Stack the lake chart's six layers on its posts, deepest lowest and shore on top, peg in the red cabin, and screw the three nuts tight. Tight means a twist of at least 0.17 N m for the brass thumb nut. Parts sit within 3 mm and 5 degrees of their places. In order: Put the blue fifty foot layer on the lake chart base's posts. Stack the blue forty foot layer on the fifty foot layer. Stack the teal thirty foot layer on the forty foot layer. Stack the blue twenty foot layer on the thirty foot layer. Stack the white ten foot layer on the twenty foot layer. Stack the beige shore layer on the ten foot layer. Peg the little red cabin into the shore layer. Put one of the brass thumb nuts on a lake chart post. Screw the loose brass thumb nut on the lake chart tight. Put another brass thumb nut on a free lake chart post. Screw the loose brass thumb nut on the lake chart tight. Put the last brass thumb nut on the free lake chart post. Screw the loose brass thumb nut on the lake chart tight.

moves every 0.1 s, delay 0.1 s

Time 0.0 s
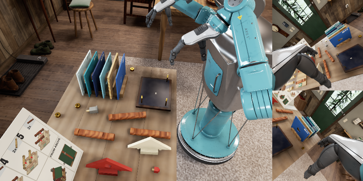C546 R530620484500600500401500489096t515488623i521606624m504606625e547607550 L546605389500600500599500511096t515512623i521394624m504394625e583598333

hold
R500498500 L500498500
R501494500e502494500 L501494500e502494500
R502488500e504489500 L502488500e504489501
R502482500500500501500e505486499 L503482501500500501500e504485502
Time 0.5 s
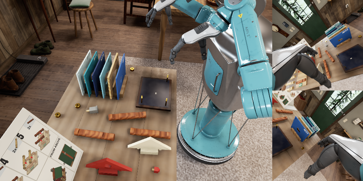C546 R531617484500600500401500489096t515488623i521606624m504606625e548604550 L546602389500600500599500511096t515512623i521394624m504394625e583595333

R501479500e505483498 L501479500e504482503
R500474500e506480497 L500474500e503479504
R501475500e506481498 L501475500e503479504
R500477500e506481499 L500477500e504480503
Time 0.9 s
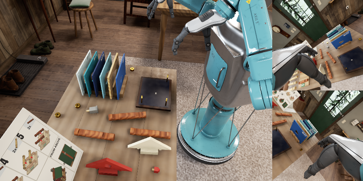C546 R531606484499600500401499489096t515488623i521606624m504606625e551596549 L547591389500600500599500511096t515512623i521394624m504394625e585586335

R500479500e506482499 L500479500e504481503
R500481500e505484499 L500481500e503483502
R500481500e506483500 L500481500e504482502
R500479500e506482499 L500479500e504481502
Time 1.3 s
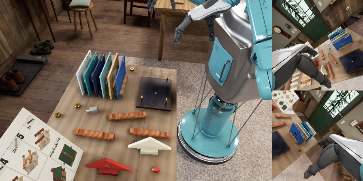C546 R531597484499600500401499489096t515488623i521606624m504606625e553588549 L547582389500600500599500511096t515512623i521394624m504394625e587578336

R500478500e505481499 L500478500e503480503
R500479500e505481499 L500479500e503480502
R500478500e505480499 L499478500e503480503
R500479500e505482499 L499479500e503481502
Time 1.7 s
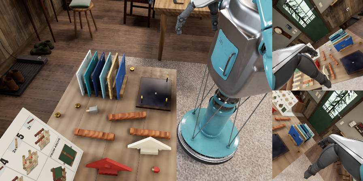C546 R531588484499600500401499489096t515488623i521606624m504606625e555579548 L547572389500600500599501511096t515512623i521394624m504394625e588569337

R499479500e504482499 L500480500e503481502
R499478500e504481498 L500478500e503480502
R500477500e504480498 L499477500e503479503
R499481500e504483499 L499480500e503481502
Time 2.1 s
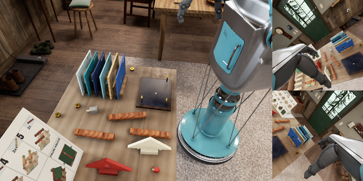C546 R531578484499600500401499489096t515488623i521606624m504606625e557571547 L547563389500600500599500511096t515512623i521394624m504394625e589561338

R499481500e503483498 L499481500e502482502
R499480499e503482498 L499481500e502481502
R499483500e504483500 L499483500e503482501
R499489500500500499500e503488501 L499488499500500500500e503487500
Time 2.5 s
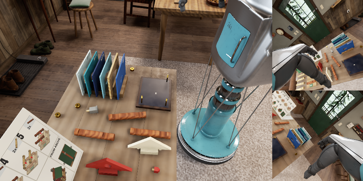C546 R531570484499600500401499489096t515488623i521606624m504606625e559564547 L546555389500600500599500511096t515512623i521394624m504394625e590553339

R499495500e502494500 Le502494499
L499499500
hold
hold
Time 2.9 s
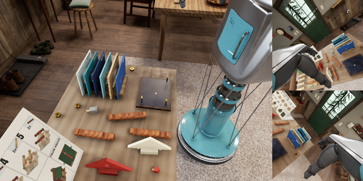C546 R530569484500600500401500489096t515488623i521606624m504606625e559562547 L546554389500600500599500511096t515512623i521394624m504394625e591551339

hold
hold
B502502500
B507508502
B515517504
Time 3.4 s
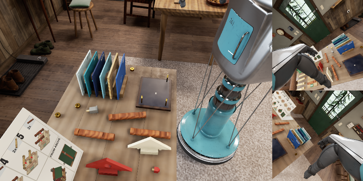C546 R530569483500600500401500489096t515488623i521606624m504606625e558562545 L545553388500600500599500511096t515512623i521394624m504394625e590551337

B522526506
B529533507
B534539508
B537543509
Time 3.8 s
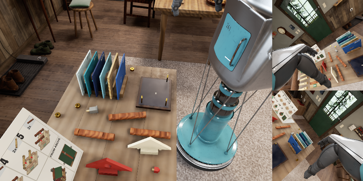C546 R518569465500600500401500487096t515488623i521606624m504606625e545562528 L536554370500600500599500513096t515512623i521394624m504394625e582551320

B540546510
B541548511
B541548511
B539545510
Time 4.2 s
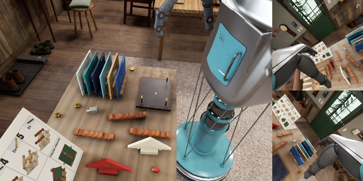C546 R502569437500600500401500484096t515488623i521606624m504606625e527562501 L523554343500600500599500516096t515512623i521394624m504394625e571551295

B536541509
B531536508
B525530506
B519522505
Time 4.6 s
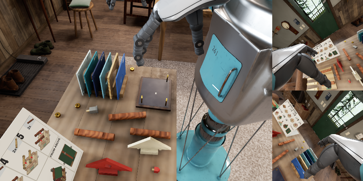C546 R490569415500600500402500481096t515488623i521606624m504606625e514562480 L513554321500600500598500519096t515512623i521394624m504394625e562551275

B512513503
B505505501
hold
hold
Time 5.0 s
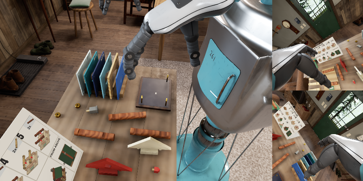C546 R488569411500600500402500481096t515488623i521606624m504606625e511562475 L511554318500600500598500519096t515512623i521394624m504394625e560551271

hold
hold
hold
hold
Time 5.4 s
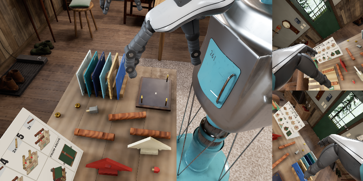C546 R488569411500600500402500481096t515488623i521606624m504606625e511562475 L511554317500600500598500519096t515512623i521394624m504394625e560551271

L500500500
hold
hold
hold
R495511513493502499500t500505501i500495501m500494500e510508525 L499510506500505501500t500495501i500505501m500506500e504503496
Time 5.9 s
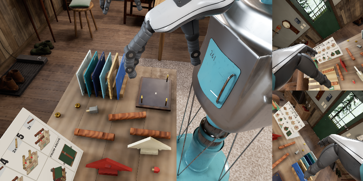C546 R488569410500600500402500481096t515488623i521606624m504606625e511562475 L511554317500600500598500519096t515512623i521394624m504394625e560551271

R489524527486505499500t500511501i500489501m500489500e523518550 L497520511500511501500t500489501i500511501m500511500e509505492
R485535539480507498500i500488501m500488500e536530563 L496529517500516502500i500512501m500512500e512509489
R482540544477508498500t500512500i500488500m500488500e549536565 L495535520500519503500t500488500i500512500m500512500e509516489
R481542545475509498500t500512500i500489500m500488500e562531562 L495539520500521502500t500488500i500511500m500512500e505523491
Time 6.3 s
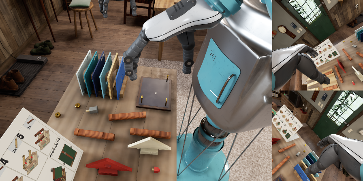C546 R483580422501597478401499488081t515498624i521594626m504595625e525574500 L510563323497600500600503501081t515502624i521406626m504405625e564555267

R482543545475509499500t500513500i500489500m500488500e570516554 L495540521501522502500t500487500i500511500m500512500e501526493
R482543545475509500500t500513500i500489500m500488500 L495540521501522502500t500487500i500511500m500512500
R482543545475509501500t500512500i500488500m500488500 L495540521501521503500t500496500i500502500m500501500
R482544544475509502500t500510500i500488500m500488500 L495540521501521503500t501484498i500509499m500504499
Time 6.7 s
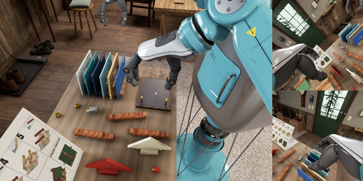C546 R475598440497583444400498502053t515513624i521581626m504581625e554576518 L507581332494600502595506469053t515487624i521419626m504419625e564567264

R483542542476509503500t500509500i500488500m500488500 L495538519502521502500t500498500i500504500m500504500
R487530533483507503500t500509500i500487500m500488500 L495528514502515501500t500497500i500505500m500505500
R491518521490505503500t500510500i500491500m500489500 L497517508501509501500m500501500
R494512513493503502500t500510500i500494500m500495500 L499511506500506501500t500487498i500509499m500503499
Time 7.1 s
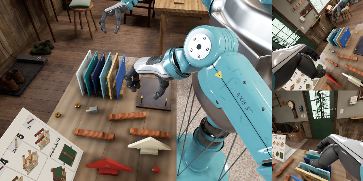C546 R469613455488563423401497513027t515524624i521566626m504566626e563572521 L505595339492600505584509446044t516482624i521424625m504422625e564575264

R495512511494503501500t500501500 L499510505500505501500t499500500i501500500m500502500
R495511511494503501500t501508498i500491498m500496499 L498510506501505500500i500499500
R496512512493502501500t500501500i500498500m500498500 L498510505501505500500t500507501
R496512512493502501500t500504499i500497499m500498499e500510500 L499511505501506500500e501504500
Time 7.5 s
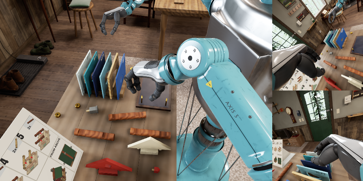C546 R466618460483555418402497518013t516531624i521558625m504561625e563574521 L505599342492599507579510439040t515480624i521426625m504424625e563578265

R496510510495502502500t499498501i500503501m500500501e500511500 L499510505500506501500i500499500e500508501
R497506505497501501500t500501500i500500499m500499500e501508499 L498509505500505501500
Rt501509498i500495498m500496499e500504499 L498510505500505500500
R500502500t500501500i500501500m500500499 L499510505501505500500
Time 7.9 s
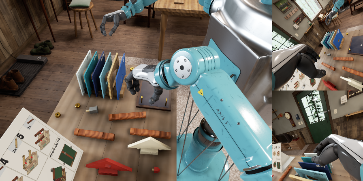C546 R465621463480549415402496520012t515532624i521559625m504560625e563577521 L504604344492599508574511433043t515482624i521424625m504424625e562581265

Rm500501500 L499509505501505501500
L499509505501505501500
L498510505500505500500
L498510505500505500500
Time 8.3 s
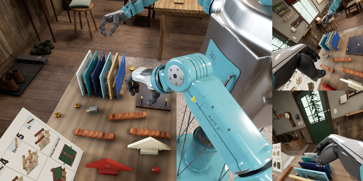C546 R465621463481549415402496520011t515534624i521560625m504560625e563577521 L504608346492599509568513428043t515482624i521424625m504424625e561584266

L499509505500505501500
hold
hold
L500500500
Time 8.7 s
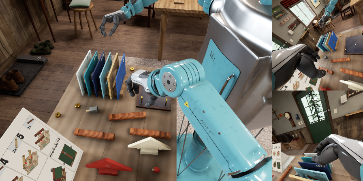C546 R465621463481549415402496520012t515533624i521560625m504560625e563577521 L503611348491599510564513424043t515482624i521424625m504424625e561585267

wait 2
R500499499
R498498497500499501500
R496496494501497502500
R495493491502495503500
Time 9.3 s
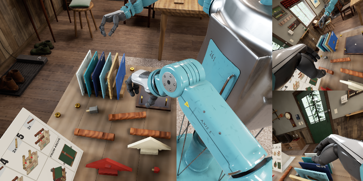C546 R464620462482549415402495518012t515533624i521560625m504560625e561577520 L503611348491599510564513424043t515482624i521424625m504424625e561585267

R494490487502494503500
R492488483502493504500
R491487480502492505500
R491486477502491506500
